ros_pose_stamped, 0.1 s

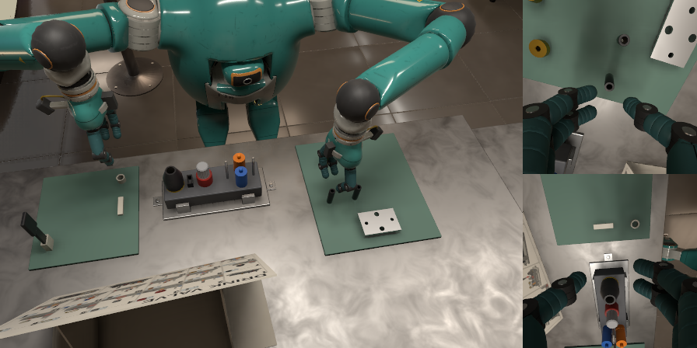R 446 -292 206, 0 1 -100, -100 1 0, 48, tips 0 -33 146, 12 32 146, -12 32 147. L 520 158 98, 0 -1 -100, 97 25 0, 26, tips 0 22 145, 12 -21 147, -12 -21 146. Base. Camera 979 -81 821, -56 9 -82, 16 99 1
right_pose: {position: {x: 0.4461, y: -0.2921, z: 0.2056}, orientation: {x: -0.702, y: 0.712, z: 0.004, w: 0.002}}
right_gripper: {position: 0.0478}
right_thumb: {thumb_x: 0.0000, thumb_y: -0.0330, thumb_z: 0.1455}
right_index: {index_x: 0.0115, index_y: 0.0318, index_z: 0.1465}
right_middle: {middle_x: -0.0115, middle_y: 0.0321, middle_z: 0.1469}
left_pose: {position: {x: 0.5196, y: 0.1582, z: 0.0977}, orientation: {x: 0.614, y: 0.790, z: -0.001, w: 0.003}}
left_gripper: {position: 0.0263}
left_thumb: {thumb_x: 0.0000, thumb_y: 0.0223, thumb_z: 0.1454}
left_index: {index_x: 0.0115, index_y: -0.0211, index_z: 0.1469}
left_middle: {middle_x: -0.0115, middle_y: -0.0210, middle_z: 0.1464}
base: {forward: 0.0000, left: 0.0000, turn_left: 0.000}

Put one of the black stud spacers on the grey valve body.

right_pose: {position: {x: 0.4462, y: -0.2922, z: 0.2055}, orientation: {x: -0.702, y: 0.712, z: 0.004, w: 0.002}}
right_gripper: {position: 0.0482}
right_thumb: {thumb_x: 0.0000, thumb_y: -0.0332, thumb_z: 0.1455}
right_index: {index_x: 0.0115, index_y: 0.0312, index_z: 0.1464}
right_middle: {middle_x: -0.0115, middle_y: 0.0319, middle_z: 0.1469}
left_pose: {position: {x: 0.5204, y: 0.1611, z: 0.0801}, orientation: {x: 0.612, y: 0.791, z: -0.002, w: 0.002}}
left_gripper: {position: 0.0269}
left_thumb: {thumb_x: 0.0000, thumb_y: 0.0216, thumb_z: 0.1453}
left_index: {index_x: 0.0115, index_y: -0.0212, index_z: 0.1468}
left_middle: {middle_x: -0.0115, middle_y: -0.0211, middle_z: 0.1463}
base: {forward: -0.0002, left: 0.0001, turn_left: 0.000}
